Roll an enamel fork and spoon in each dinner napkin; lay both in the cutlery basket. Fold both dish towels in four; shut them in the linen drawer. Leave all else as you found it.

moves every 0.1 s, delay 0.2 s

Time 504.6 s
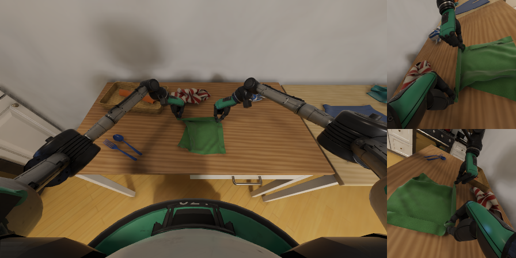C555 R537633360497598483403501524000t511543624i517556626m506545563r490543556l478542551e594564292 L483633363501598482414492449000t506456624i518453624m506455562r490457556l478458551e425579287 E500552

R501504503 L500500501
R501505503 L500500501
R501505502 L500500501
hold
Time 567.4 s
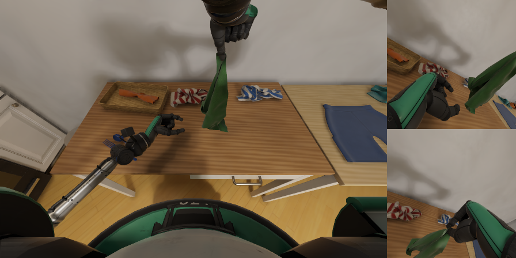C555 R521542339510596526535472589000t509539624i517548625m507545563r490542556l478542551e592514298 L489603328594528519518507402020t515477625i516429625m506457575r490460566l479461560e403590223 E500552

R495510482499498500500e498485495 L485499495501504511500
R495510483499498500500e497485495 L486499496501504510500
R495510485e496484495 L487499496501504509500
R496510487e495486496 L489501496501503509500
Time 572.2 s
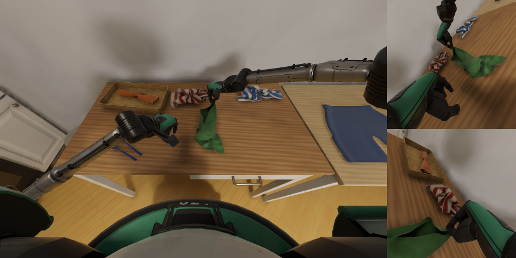C555 R526618379493599508442490581000t508541623i518544623m507545563r490542556l478542551e592531301 L481613322502600504459504409020t515477625i516429625m506457575r490460566l479461560e400585252 E500552

L517504504505497498500t500505500i499495500
L533507508510494497500
L542509509513492496500i500498500
L544509510514492495500
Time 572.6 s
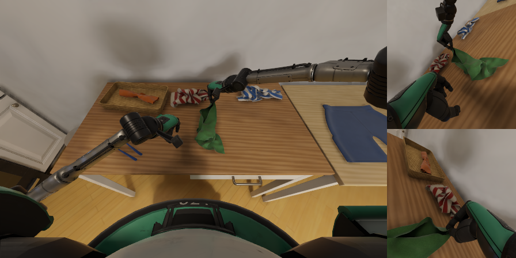C555 R526617379494599508442490581000t508541623i518544623m507545563r490542556l478542551e593531300 L485615324503600508462509408024t515481625i515425625m506457575r490460566l479461560e402587253 E500552

L543511510514492495500
L543511510514492496500
L540511509514492496500e538517496
L537511508514493495500e534513496
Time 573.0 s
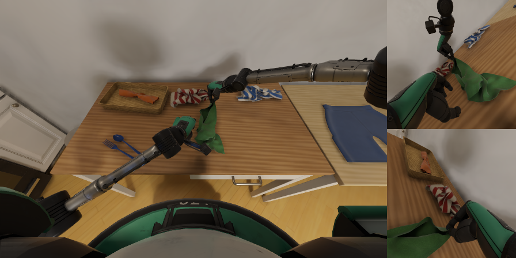C555 R526617379494599508442490581000t508541623i518544623m507545563r490542556l478542551e592531300 L502619329507596527474528408027t515482625i515424625m506457575r490460566l479461560e418597252 E500552

L530512507509495497500
L523511506
L517511506
L514512505
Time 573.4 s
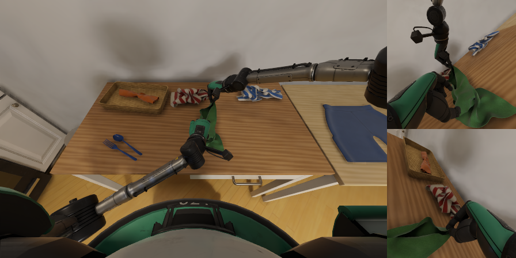C555 R526617379494599508442490581000t508541623i518544623m507545563r490542556l478542551e592531300 L516623333508591541483542411027t515482625i515424625m506457575r490460566l479461560e432603251 E500552

L512513504
L511512502
L506508501
hold
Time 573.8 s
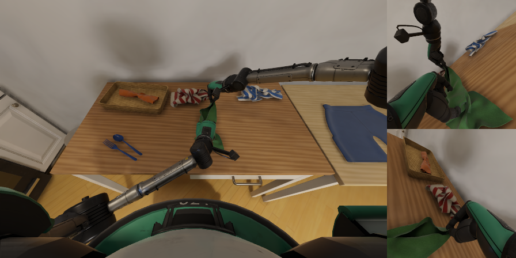C555 R526617379494599508442490581000t508541623i518544623m507545563r490542556l478542551e592531300 L522628335508591541483542411027t515482625i515424625m506457575r490460566l479461560e438604252 E500552

hold
hold
L500503499
L500507499
L500509498
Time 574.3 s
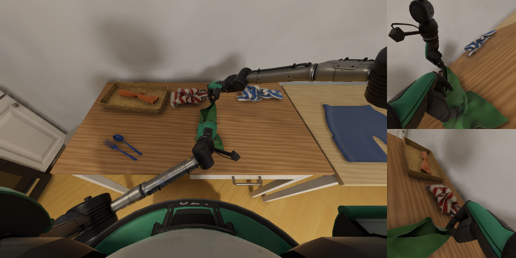C555 R526617379494599508442490581000t508541623i518544623m507545563r490542556l478542551e592531300 L523629335508591541483542411027t515482625i515424625m506457575r490460566l479461560e440604252 E500552

L500508498
L500508498
L500507499
L500505499
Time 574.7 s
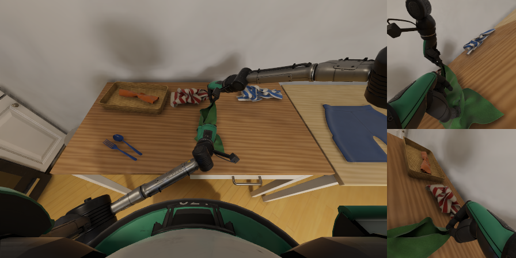C555 R526617379494599508442490581000t508541623i518544623m507545563r490542556l478542551e592531300 L523633335508591541483542411027t515482625i515424625m506457575r490460566l479461560e440604251 E500552

hold
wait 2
Lt500499500
L500500502t500494500i500505500
L500500504
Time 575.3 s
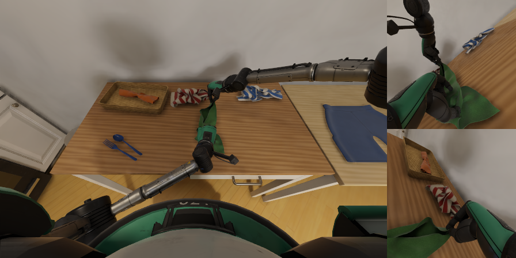C555 R526617379494599508442490581000t508541623i518544623m507545563r490542556l478542551e592531300 L523635334508591541483542411026t515482625i515424625m506457575r490460566l479461560e440604251 E500552

L501501505t500495500i500505500
L501501505t500495500i500505500
L501500504t500495500i500505500
L501500504t500495500i500505500
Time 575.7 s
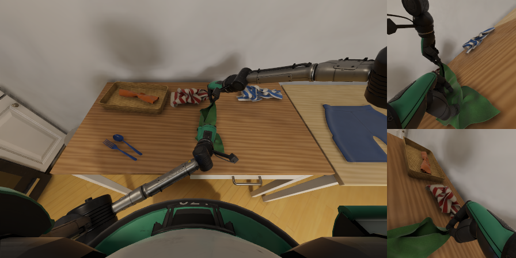C555 R526617379494599508442490581000t508541623i518544623m507545563r490542556l478542551e592531300 L523635336508591541483542411018t515476625i515429625m506457575r490460566l479461560e440604252 E500552

Lt500495500i500505500
Lt500495500i500505500
Lt500495500i500505500
Lt500495500i501505500
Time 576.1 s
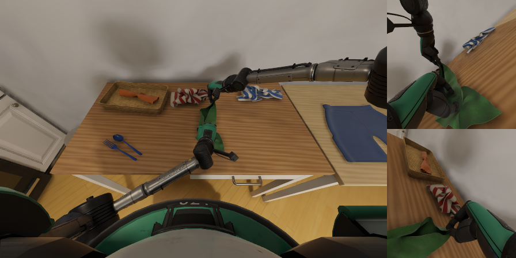C555 R526617379494599508442490581000t508541623i518544623m507545563r490542556l478542551e592531300 L523635337508591541483542411009t515470625i515435625m506457575r490460566l479461560e441604252 E500552

L500500500t500495500i501505500
Lt500495500i501505500
Lt500495500i500505500
Lt500495500i500505500
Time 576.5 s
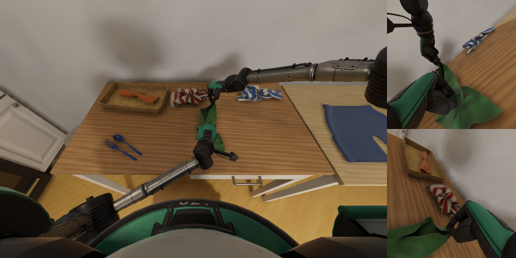C555 R526617379494599508442490581000t508541623i518544623m507545563r490542556l478542551e592531300 L524635337508591541483542411000t515464625i516441626m506457575r490460566l479461560e441604252 E500552

Lt500494500i501506500
Lt500493499i501506499
Lt500493499i501507498
L500499500t500494499i501505499
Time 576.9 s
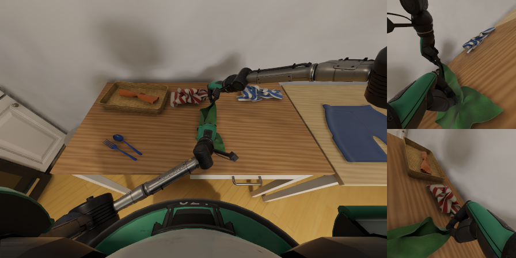C555 R526617379494599508442490581000t508541623i518544623m507545563r490542556l478542551e592531300 L524635337508591541483542411000t515460625i516445626m506457575r490460566l479461560e441604252 E500552

L500495499t501490496i502511496m500500498r500500499l500500499e497499503
L500490498t501484493i503518493m500500497r500500497l500500497
L500488497t502480491i504522491m500500497l501500497
L500487498m500500497r500500497
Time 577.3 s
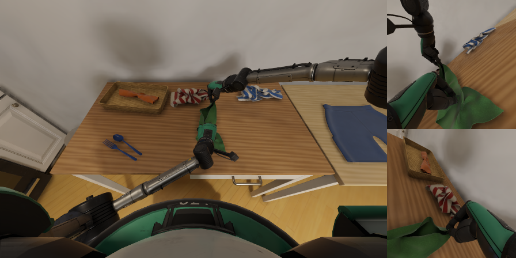C555 R526617379494599508442490581000t508541623i518544623m507545563r490542556l478542551e592531300 L524634337508591541483542411000t516459626i517445626m506457574r490460566l479461559e441604253 E500552

L500488498i504521492m500500497r500500497l501499497
L500488498m500500497
L500492499m500500497r500500497
Lm500500497r500500497l500500498
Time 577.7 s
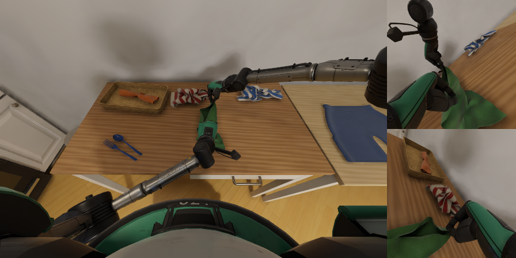C555 R526617379494599508442490581000t508541623i518544623m507545563r490542556l478542551e592531300 L524629336508591541483542411000t515460625i516447626m506457570r490460562l479460555e440604253 E500552

Lm500500497l500500498
Lm500500497r500499497l500500498
R500499500 Lm500500497l500499498
R499494499e506506496 L499496500m500499498e498495500
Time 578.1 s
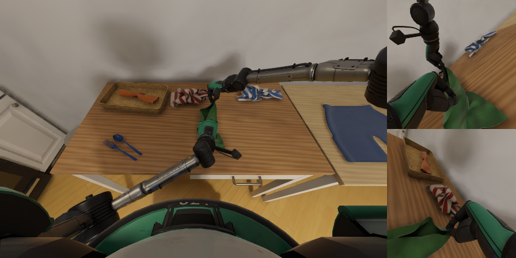C555 R526617379494599508442490581000t508541623i518544623m507545563r490542556l478542551e592531300 L524628336508591541483542411000t516461625i516447626m507457566r490460559l479460553e440604253 E500552

R499487499501500500500e510511492 L499489500r500499499e498488500
R500479500e510509490 L500480500501500500500m500499499l500499499e499480500
R501475500e507504490 L501475499m500499499r499499499e500476499
R501472500e505500490 L500472499r499499499e500475499
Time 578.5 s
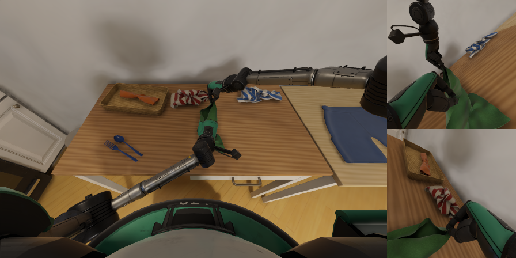C554 R526616379494599509442489581000t508541623i518544623m507545563r490542556l478542551e595536299 L523627337508591542483542411000t516461625i516447626m506456563r490459557l478459551e440605254 E500552

R500476499e502497492 L500475500r499498499e500476499
R500478500e500495494 L499478500e500477499
R500480500e499493495 L500479500r500499500e500477499
R500480500e498492495 L500480500e499477499
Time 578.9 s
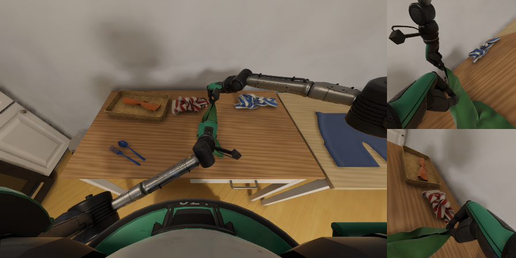C553 R526615382494599509442489581000t508541623i518544623m507545563r490542556l478542551e597546298 L524626339508590542483543411000t516461625i516447626m506455563r490457556l478458551e440605257 E500552

R500480500e498493495 L500480500e500477499
R500480500e498493495 L500480500e499477499
R500480500e497494495 L500479500e500477499
R499481499e496496494 L500481500e500477499
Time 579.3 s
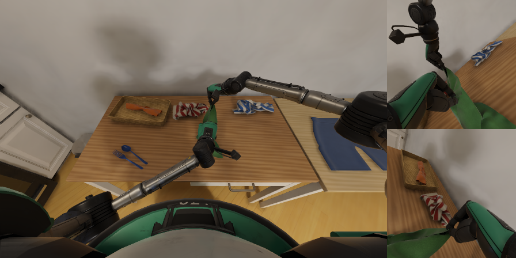C553 R526616383494599509442489581000t508541623i518544623m507545563r490542556l478542551e597553297 L523627340508590542483543411000t516461625i516447626m506455563r490457556l478458551e440605257 E500552

R499486499e495499494 L500485500e499478498
R500492500e495506494 L500492499e499486499
Re496508496 Le499495499
L500502500499500500500
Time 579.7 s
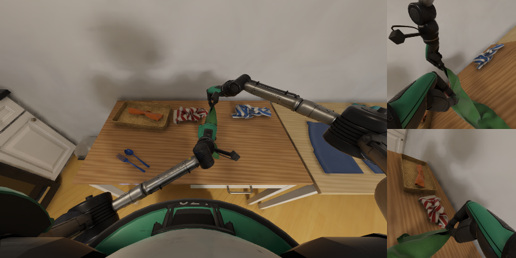C552 R526618384494599509442489580000t508541623i518544623m507545563r490542556l478542551e595560296 L523629341508590542483543411000t516461625i516447626m506455563r490457556l478458551e440605258 E500552

hold
L500498500
R500499500
hold
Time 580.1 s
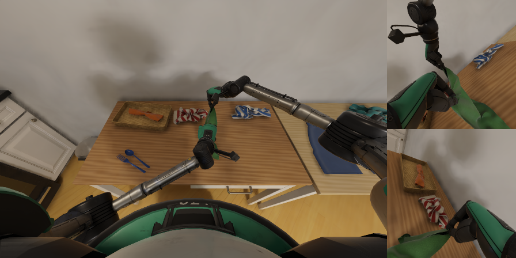C552 R526619384494599509442489581000t508541623i518544623m507545563r490542556l478542551e594563294 L524630341508591541483542411000t516461625i516447626m506455563r490457556l478458551e440604258 E500552

R494496498500502500500 L495493498499501500500
R486491496500505500500 L488485495497501500500
R481488495500508500500 L483481492496501501500
R480488495501508500500 L481481490496501501500
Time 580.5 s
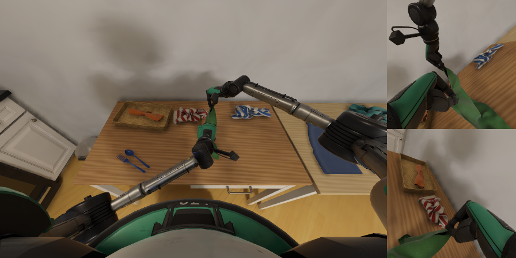C552 R524618383494599509443489582000t508541623i518544623m507545563r490542556l478542551e594563294 L522628340508591540482541411000t516461625i516447626m506455563r490457556l478458551e439604258 E500552

R479489495501508500500 L482481489496501501500
R480489495501508500500 L482481490495501501500
R479489495500508500500 L483481490495501501500
R479489495500508500500 L482481490496501501500
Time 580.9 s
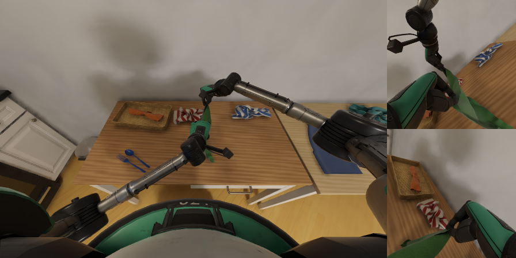C552 R516614381495599510453488588000t508541623i518544623m507545563r490542556l478542551e592563296 L515620336508593535481536409000t516461625i516447626m506455563r490457556l478458551e433603257 E500552

R479489495501508500500 L482482489496501502500
R480489494501508500500 L482482490495501502500
R480489494501508500500 L482482490495501501500e487495504
R481489495501508500500 L482481491496501501500
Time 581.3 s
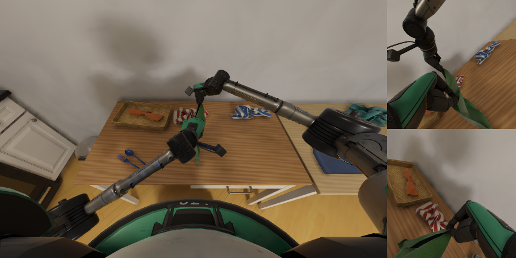C552 R508609379495599512463487592000t508541623i518544623m507545563r490542556l478542551e587564298 L507613331507595529479530407000t516461625i516447626m506455563r490457556l478458551e427601256 E500552

R480489495501508500500e485497507 L482482491496501501500
R480489494500508500500 L482481492495501501500
R485492496500505500500 L487486494496501501500
hold
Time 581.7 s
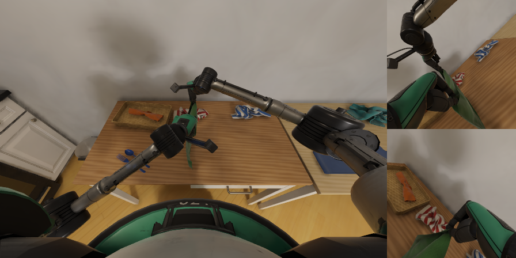C552 R500605377496599513474486596000t508541623i518544623m507545563r490542556l478542551e581563300 L500605327507597523477524406000t516460625i516447626m506455563r490457556l478458551e422599257 E500552

L500499499
hold
hold
hold
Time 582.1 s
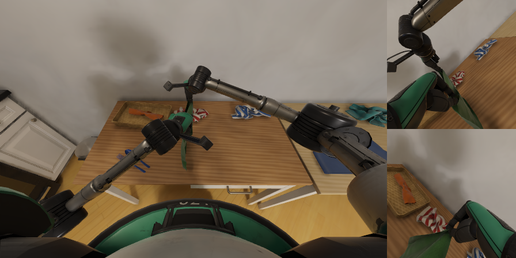C552 R497603376497599513477486596000t508541623i518544623m507545563r490542556l478542551e578563302 L498603326506598521476522405000t515460625i516447626m506455563r490457556l478458551e420598257 E500552

hold
hold
hold
hold
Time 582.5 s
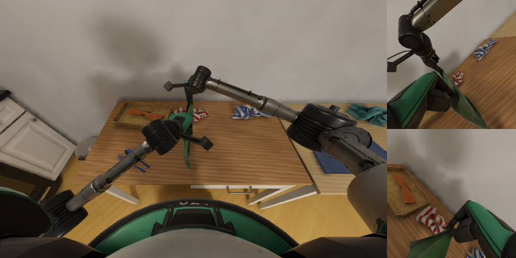C552 R497603376497599513477486596000t508541623i518544623m507545563r490542556l478542551e578563302 L498603326506598521476522405000t515460625i516447626m506455563r490457556l478458551e420598257 E500552

hold
R500499499
hold
hold
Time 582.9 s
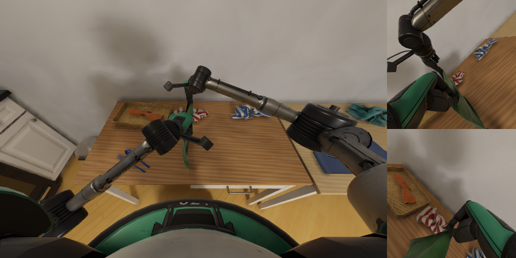C552 R497604376497599513477486596000t508541623i518544623m507545563r490542556l478542551e578563302 L498603326506598521476522405000t515460625i516447626m506455563r490457556l478458551e420598257 E500552

R500500500500501500500
hold
hold
hold
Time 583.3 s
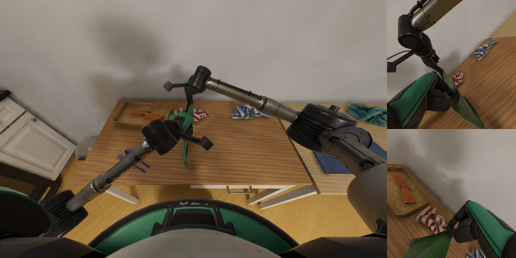C552 R497603376497599513478486597000t508541623i518544623m507545563r490542556l478542551e578563302 L498603326506598521476522405000t515460625i516447626m506455563r490457556l478458551e420598257 E500552

hold
hold
hold
hold
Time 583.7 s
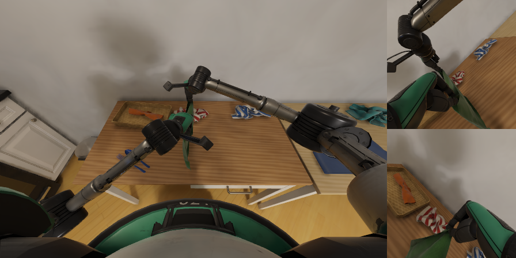C552 R497603376497599513478486597000t508541623i518544623m507545563r490542556l478542551e578563302 L498603326506598521476522405000t515460625i516447626m506455563r490457556l478458551e420598257 E500552

hold
hold
hold
hold
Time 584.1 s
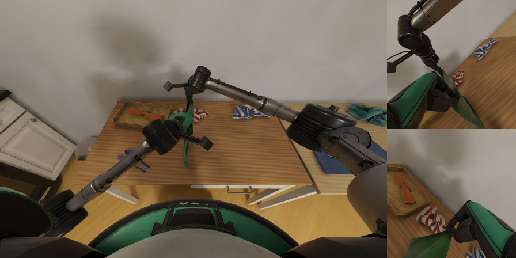C552 R497603376497599513478486597000t508541623i518544623m507545563r490542556l478542551e578563302 L498603326506598521476522405000t516460625i516447626m506455563r490457556l478458551e420598257 E500552

hold
hold
hold
hold
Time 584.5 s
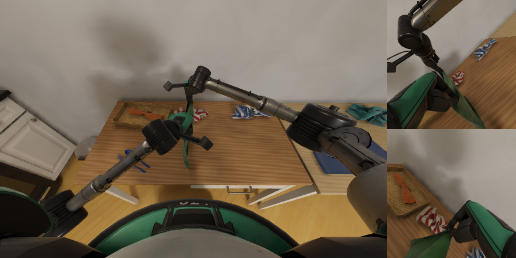C552 R497603376497599513478486597000t508541623i518544623m507545563r490542556l478542551e578563302 L498603326506598521476522405000t516460625i516447626m506455563r490457556l478458551e420598257 E500552

hold
R488500501500499500500 L488500500500501500500
R477501502 L476501500499503500500
R469500501500499500500 L469502501499504500500
R468500501 L469501501499503500500
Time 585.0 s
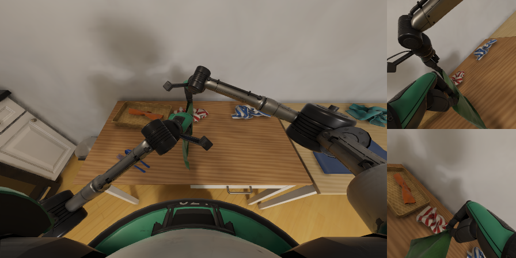C552 R496604376497599513478486597000t508541623i518544623m507545563r490542556l478542551e576563302 L496603326506598521476522405000t515460625i516447626m506455563r490457556l478458551e419598257 E500552

R469500501500499500500 L471501500499503501500
R472501501 L473500499499503501500
R473501501501499500500 L473500499499504501500
R472501502501499500500e474494502 L472501499499504500500
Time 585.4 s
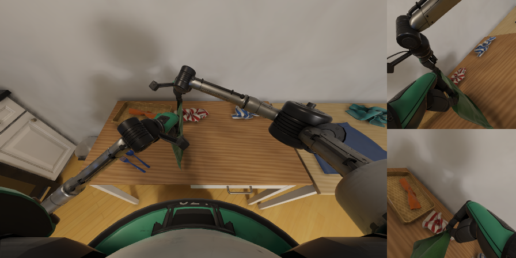C552 R483604377497599513476487596000t508541623i518544623m507545563r490542556l478542551e565563304 L484604326507598519471520406000t516460625i516447626m506455563r490457556l478458551e407592251 E500552

R472500502 L471501499499503500500
R473500502500499500500 L472502499499503500500
R475502501e476492500 L475502499
R478503502e478488501 L478503500
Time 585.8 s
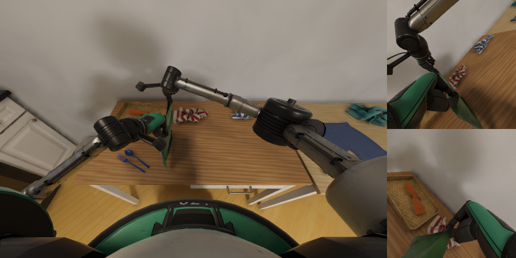C552 R472604377497599513475487596000t508541623i518544623m507545563r490542556l478542551e554561305 L473604326507598518466519408000t516460625i516447626m506455563r490457556l478458551e395583245 E500552

R481503501e481487501 L481503500
R482504500e482489500 L482504499e486477491
R482504499e481492497 L483505499
R482503499 L483505499
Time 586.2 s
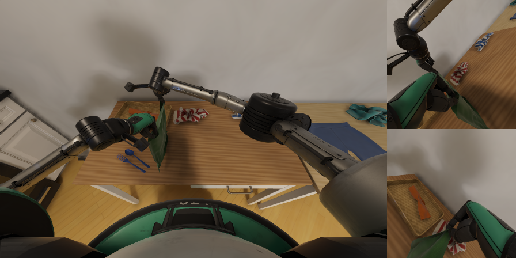C552 R462606378497599513474487596000t508541623i518544623m507545563r490542556l478542551e544557305 L463605326507598517465518408000t515460625i516447626m506455563r490457556l478458551e388574239 E500552

R483504500 L482506498
R484504500 L483505499
R490502500 L489503499
L496501500
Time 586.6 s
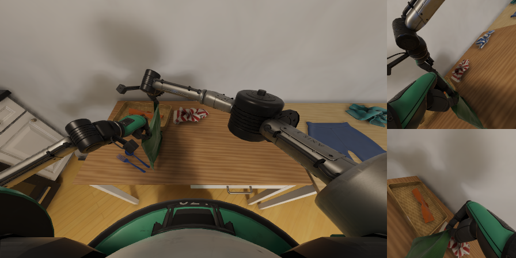C552 R455608377497599513474487596000t508541623i518544623m507545563r490542556l478542551e536555303 L456607325507598517465518408000t515460625i516447626m506455563r490457556l478458551e382565235 E500552

hold
hold
hold
hold
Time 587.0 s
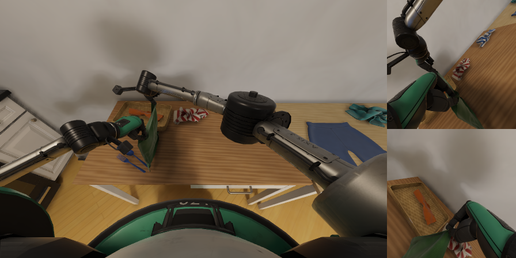C552 R452608377497599513474487596000t508541623i518544623m507545563r490542556l478542551e532554301 L453608325507598517465518408000t515460625i516447626m506455563r490457556l478458551e381562234 E500552

R500500500
hold
hold
hold
